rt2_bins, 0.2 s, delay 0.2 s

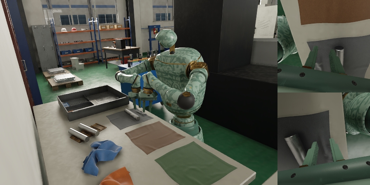R 414 -51 38, 0 1 -100, -100 0 0, 30. L 432 104 71, 13 -2 -99, 94 -32 13, 30. Base. Camera 1020 1025 570, -48 -82 -32, -85 52 -7

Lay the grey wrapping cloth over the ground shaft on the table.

0 128 121 128 128 128 128 185 124 120 120 128 136 147 186 128 128 128
